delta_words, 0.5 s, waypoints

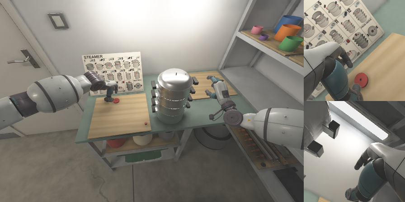R 348 484 586, -13 42 90, -6 -91 42, 41, tips 21 16 153, 22 100 154, 9 54 92. L -271 622 625, 0 100 -1, -13 -1 -99, 33, tips 24 -21 137, 24 -95 139, 8 -55 93. Base. Head -8 47. Camera 682, 0 73 68, 100 0 0

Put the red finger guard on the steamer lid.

R up 1 tipaway 0 open 1t500500500i500500500m500500500 L right 1 down 47 away 4 tipaway 0 open 1t500499498i500501499m500500500 B500500500
